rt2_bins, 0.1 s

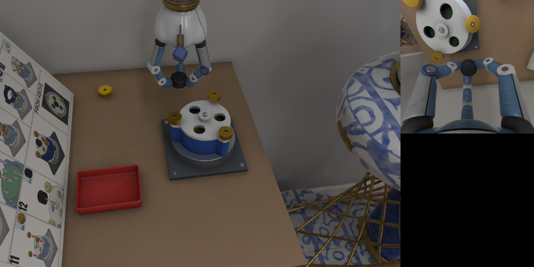R 501 -118 124, 0 1 -100, 79 -61 -1, 26, tips 0 -20 146, 22 13 146, -14 9 145. Base. Camera 568 404 565, -14 -64 -75, -99 16 5

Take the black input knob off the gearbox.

0 135 115 118 128 128 90 236 128 128 128 128 128 128 128 128 128 128 128 128
